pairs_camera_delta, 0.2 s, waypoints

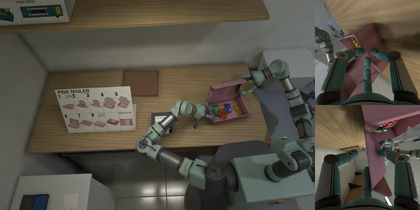R 493 -113 1260, -83 42 36, -20 38 -90, 53, tips 0 -34 147, 30 18 147, -30 17 146. L 317 53 1254, 78 16 60, -59 51 63, 18, tips 0 17 147, 14 -8 146, -14 -8 146. Base. Camera 1192, -4 -50 -86

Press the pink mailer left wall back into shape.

R: position x=-15 y=-6 z=+3 rotation rx=+9.2 ry=-5.9 rz=-5.9 thumb thumb_x=+0 thumb_y=+0 thumb_z=+0 index index_x=+0 index_y=+0 index_z=+0 middle middle_x=+0 middle_y=+0 middle_z=+0 | L: position x=+0 y=+7 z=+10 rotation rx=-0.9 ry=-0.8 rz=+0.6 grip=+3 thumb thumb_x=+0 thumb_y=+0 thumb_z=+0 index index_x=+3 index_y=+13 index_z=-2 middle middle_x=-4 middle_y=+14 middle_z=-2 | base forward=+0 left=+0 turn_left=+0.0
